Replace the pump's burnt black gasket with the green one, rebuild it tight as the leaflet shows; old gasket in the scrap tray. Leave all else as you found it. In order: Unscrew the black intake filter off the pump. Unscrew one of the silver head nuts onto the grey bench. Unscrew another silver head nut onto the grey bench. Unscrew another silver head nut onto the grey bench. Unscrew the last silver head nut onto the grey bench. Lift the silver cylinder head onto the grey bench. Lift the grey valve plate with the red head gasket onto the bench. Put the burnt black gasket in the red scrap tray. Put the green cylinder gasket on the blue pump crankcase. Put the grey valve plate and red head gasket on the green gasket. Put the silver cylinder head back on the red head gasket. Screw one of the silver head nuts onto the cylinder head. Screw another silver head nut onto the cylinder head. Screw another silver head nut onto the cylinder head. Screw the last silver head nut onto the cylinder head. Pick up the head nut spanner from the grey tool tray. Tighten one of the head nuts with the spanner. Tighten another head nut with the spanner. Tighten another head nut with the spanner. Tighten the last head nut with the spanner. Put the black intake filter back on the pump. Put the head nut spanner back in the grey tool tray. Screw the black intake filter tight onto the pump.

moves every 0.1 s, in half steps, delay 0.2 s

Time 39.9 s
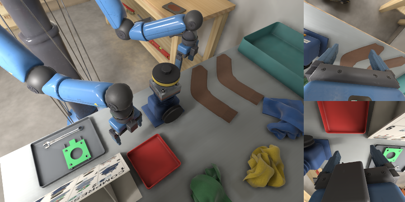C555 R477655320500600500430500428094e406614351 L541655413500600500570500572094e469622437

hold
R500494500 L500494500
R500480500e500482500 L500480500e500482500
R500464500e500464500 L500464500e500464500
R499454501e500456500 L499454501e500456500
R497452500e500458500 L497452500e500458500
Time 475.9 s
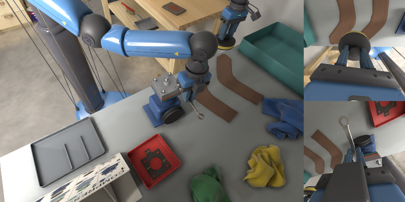C555 R532632343501600500403501475016e455581369 L585625425499600500407499463036e512577456

R470500494499528506500
R476500496499514506500
hold
hold
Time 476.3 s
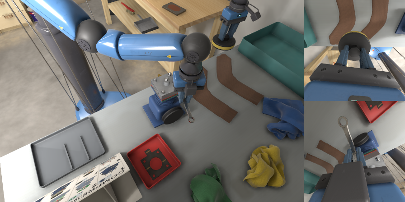C555 R529632341502600500400502495016e453584369 L585625424500600500407500463036e512577456

R494500502499486506500
R504500502499468506500
R505498504501476502500
R503498501
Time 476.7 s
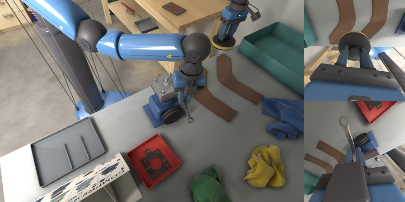C555 R529632341500600500401500485014e454581369 L585624424500600500407500463036e512577456

R502498496
R503498491
R507498486
R508498483
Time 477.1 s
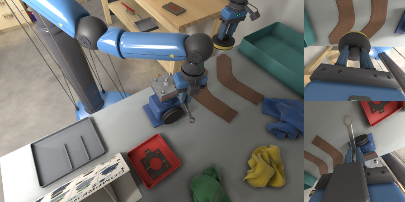C555 R530632341500600500402500479013e455580368 L584624424500600500407500463036e512577456

hold
R501498497
hold
hold
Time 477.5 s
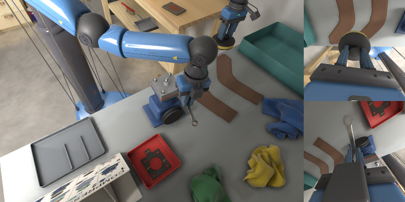C555 R531632338500600500402500479013e457577367 L584624424500600500407500463036e512577456

hold
hold
R502480499500504500500
R508460497500510500500
R520450494500520500500
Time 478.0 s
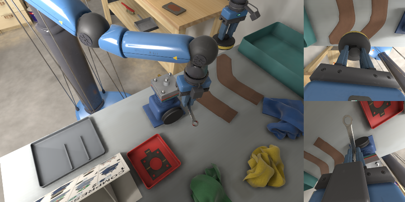C555 R532630338500600500402500480013e457577367 L584624424500600500407500463036e512577456

R529452490500530500500
R522468493500522500500
hold
hold
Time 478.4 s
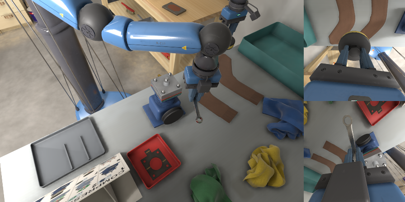C555 R537621336500600500400500497013e462568365 L584624424500600500407500463036e512577456

hold
hold
hold
B496499500
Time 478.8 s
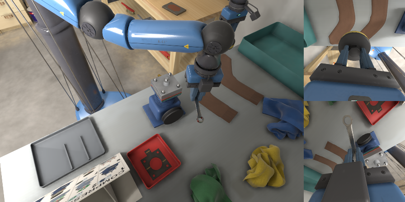C555 R537621336500600500400500497013e462568365 L584624424500600500407500463036e512577456

B485495500
B471491500
R488492503499500498500 B459487501
B452485501
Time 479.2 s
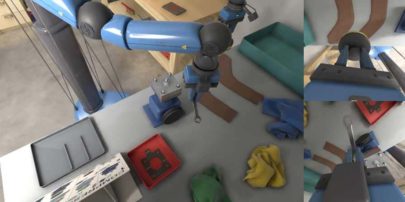C555 R532623337499600501400499497013e456568367 L580626426499600500407499463036e505577458

R483488504 B453485500
B460487500
B473491500
B488496500
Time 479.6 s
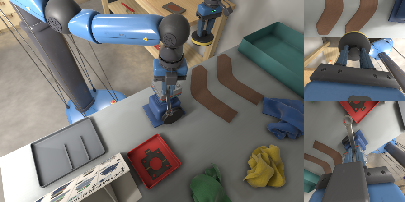C555 R507620344501600500400501497013e435568372 L555622432501600499407501463036e485577463

hold
hold
hold
hold
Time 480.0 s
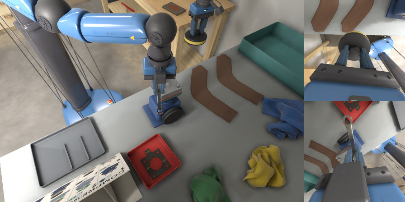C555 R508622343500600500400500497013e432568372 L555625432500600500407500463036e482577463

hold
hold
hold
hold
